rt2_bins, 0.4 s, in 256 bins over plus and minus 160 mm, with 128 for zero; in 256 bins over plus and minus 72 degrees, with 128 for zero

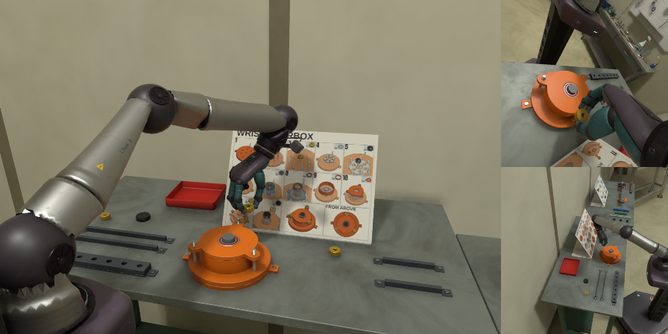R 560 -161 126, 0 0 -100, -73 68 0, 22, tips 16 28 124, 24 65 125, 6 64 125, -10 42 57, -22 41 51. Base. Camera -298 -445 586, 89 29 -36, 30 -95 -1

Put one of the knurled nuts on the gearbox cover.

0 128 139 124 128 128 133 236 128 128 128 128 128 128 128 128 128 128 129 127 128 128 128 128 128 128
